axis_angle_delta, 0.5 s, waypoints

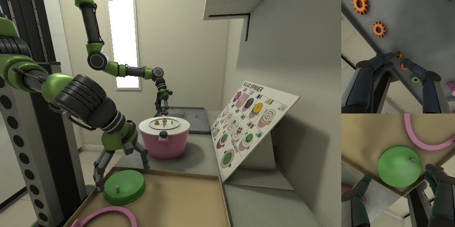R 511 -258 50, 0 0 -100, -64 -77 0, 116, tips 0 -67 145, 12 66 147, -12 66 147. L 423 359 51, -12 7 -99, 81 -57 -14, 18, tips 0 19 145, 12 -17 147, -12 -17 147. Base. Camera 727 -580 336, -24 93 -29, 97 25 -1

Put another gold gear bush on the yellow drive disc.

right position: 0.0 0.0 0.0; gripper: 11.6; thumb: 0.0 0.0 0.0; index: 0.0 0.0 0.0; middle: 0.0 0.0 0.1
left position: -0.2 -0.2 -2.8; rotation: 0.08 0.01 1.00 5.1; gripper: 1.8; thumb: 0.0 0.0 0.0; index: 0.0 0.0 0.0; middle: 0.0 0.0 0.0
base: 0.0 0.0 0.0
